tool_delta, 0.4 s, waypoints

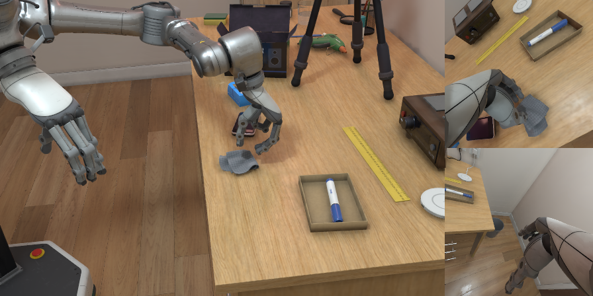R -262 409 627, 0 100 0, 77 0 -63, 104, tips 9 -10 133, 25 112 135, 7 113 135, -11 113 131. L 33 602 939, -42 91 -4, -90 -42 -9, 30, tips 15 -27 134, 25 -74 135, 7 -74 135, -11 -43 71. Camera 656, -3 54 84, 100 6 0

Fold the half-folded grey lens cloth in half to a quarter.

R500500500500500500500 L514512489529500499499t500500500i500500500m500500500r500500500
